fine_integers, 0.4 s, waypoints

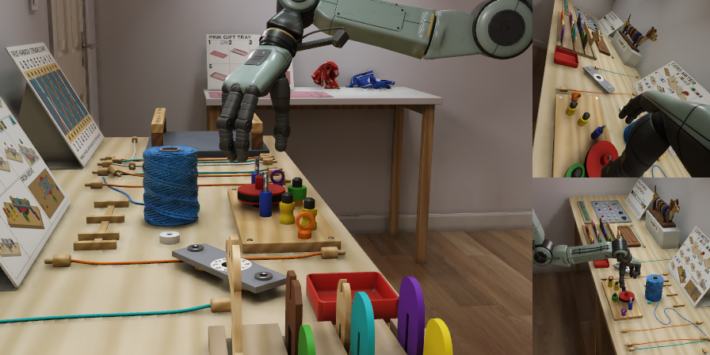R 612 92 123, 0 0 -100, 56 83 0, 92, tips 19 0 149, 31 112 150, 8 111 150, -13 49 79. Camera 514 1228 318, 7 -97 -21, -100 -8 1
61158,9200,12331,9228,29999,51,9245,1919,-5,14868,3072,11167,14978,848,11135,15001,-1335,4869,7934

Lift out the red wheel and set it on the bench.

61050,6673,10205,9197,30036,-13,9224,1926,3,14871,3058,11146,14971,845,11153,15002,-1331,4861,7871
